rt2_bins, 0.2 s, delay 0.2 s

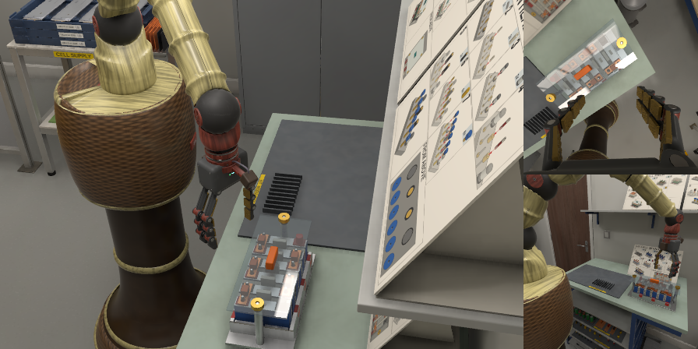R 436 -558 254, 0 0 -100, -60 -80 0, 100. Base. Camera 707 -1544 1136, -16 79 -59, 99 16 -4

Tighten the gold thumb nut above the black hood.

1 128 128 128 128 128 128 62 128 128 128
